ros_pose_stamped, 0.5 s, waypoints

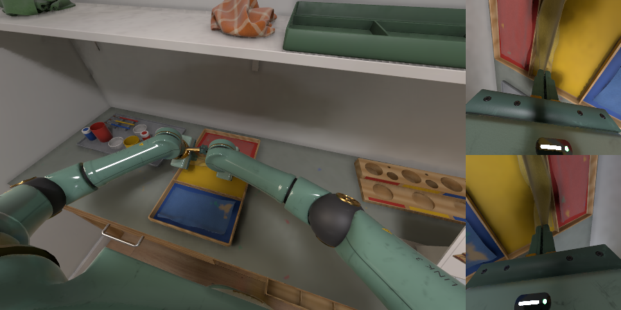R 513 144 84, 50 1 -86, 86 0 50, 2. L 513 307 84, 51 0 -86, -86 0 -51, 2. Base. Head 17 49. Camera 126 23 615, 63 19 -75, 29 -96 0
right_pose: {position: {x: 0.5129, y: 0.1439, z: 0.0841}, orientation: {x: 0.681, y: 0.684, z: 0.186, w: 0.183}}
right_gripper: {position: 0.0020}
left_pose: {position: {x: 0.5128, y: 0.3071, z: 0.0837}, orientation: {x: -0.684, y: 0.681, z: -0.185, w: 0.186}}
left_gripper: {position: 0.0020}
base: {forward: 0.0000, left: 0.0000, turn_left: 0.000}
head: {pan: 0.299, tilt: 0.850}

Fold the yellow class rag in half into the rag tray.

right_pose: {position: {x: 0.4758, y: 0.1432, z: 0.0496}, orientation: {x: 0.686, y: 0.690, z: 0.164, w: 0.163}}
right_gripper: {position: 0.0000}
left_pose: {position: {x: 0.4749, y: 0.3069, z: 0.0487}, orientation: {x: -0.690, y: 0.686, z: -0.162, w: 0.163}}
left_gripper: {position: 0.0000}
base: {forward: 0.0000, left: -0.0001, turn_left: 0.000}
head: {pan: 0.297, tilt: 0.849}
